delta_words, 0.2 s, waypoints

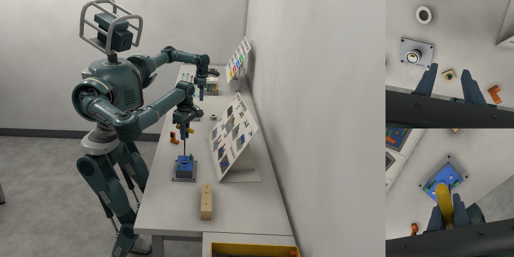R -24 650 1218, 0 100 0, -54 0 -84, 13. L 60 672 1731, 0 100 0, -4 0 -100, 42. Base. Camera 851, 1 45 89, 100 -2 0

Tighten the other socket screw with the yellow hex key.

R down 15 near 6 ccw 18 close 13 L right 0 B500500500
